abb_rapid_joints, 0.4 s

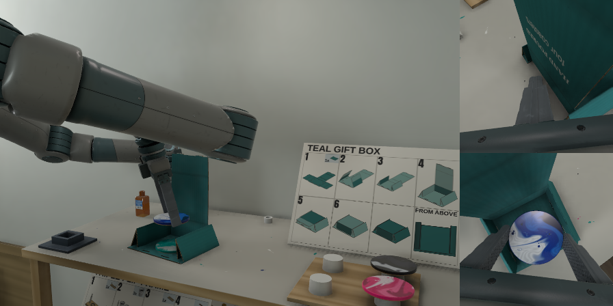R joints 73 10 -88 102 -120 98 -66, 569 30 91, 22 -10 -97, -41 -91 0, 94. L joints 59 27 -67 68 105 -71 104, 666 58 42, -16 -69 -71, -97 22 0, 0. Torso joints 747. Base. Camera -81 -884 421, 68 72 -15, 73 -69 -1
T_ROB_R: MoveAbsJ [72.9,10.0,-87.7,101.6,-119.9,98.4,-66.0], vmax, fine, tool0;
T_ROB_R: g_MoveTo 93.5;
T_ROB_L: MoveAbsJ [58.6,27.1,-67.0,67.5,105.1,-70.9,103.6], vmax, fine, tool0;
T_ROB_L: g_MoveTo 0.0;
Set_torso [747.3];
Set_base [0.0,0.0,0.0];

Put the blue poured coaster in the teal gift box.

T_ROB_R: MoveAbsJ [69.5,10.1,-90.7,99.3,-123.9,94.7,-66.5], vmax, fine, tool0;
T_ROB_R: g_MoveTo 84.6;
T_ROB_L: g_MoveTo 0.4;
